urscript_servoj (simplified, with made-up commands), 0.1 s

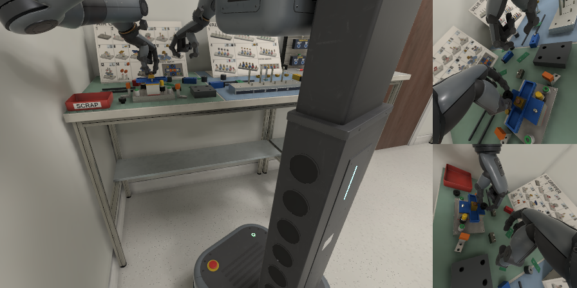R joints 100 59 -104 111 -116 39 -118, 511 -28 987, 1 1 -100, 89 46 1, 21, tips 17 21 108, 26 72 109, 6 44 75, -13 40 67. L joints 38 56 -47 113 68 -56 -3, 555 106 948, -1 0 -100, -54 84 0, 7, tips 16 -32 123, 25 -66 124, 6 -45 63, -14 -43 56. Torso joints 711. Base. Camera -278 454 1104, 68 -55 -48, -63 -78 1
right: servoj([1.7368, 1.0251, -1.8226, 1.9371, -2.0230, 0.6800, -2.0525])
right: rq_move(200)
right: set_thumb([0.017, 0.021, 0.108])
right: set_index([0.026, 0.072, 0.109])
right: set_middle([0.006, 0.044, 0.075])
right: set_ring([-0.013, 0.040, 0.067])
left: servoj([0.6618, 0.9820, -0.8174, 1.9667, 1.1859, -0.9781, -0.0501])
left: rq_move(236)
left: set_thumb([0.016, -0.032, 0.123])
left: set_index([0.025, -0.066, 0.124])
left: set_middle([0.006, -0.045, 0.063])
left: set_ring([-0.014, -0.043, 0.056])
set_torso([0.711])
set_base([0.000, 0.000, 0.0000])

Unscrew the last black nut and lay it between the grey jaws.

right: servoj([1.7362, 1.0251, -1.8227, 1.9378, -2.0249, 0.6800, -2.0510])
right: rq_move(201)
left: servoj([0.6657, 0.9814, -0.8164, 1.9601, 1.2018, -0.9794, -0.0727])
left: rq_move(255)
left: set_thumb([0.018, -0.041, 0.120])
left: set_index([0.024, -0.057, 0.122])
left: set_ring([-0.013, -0.043, 0.056])
set_base([0.000, 0.000, -0.0003])
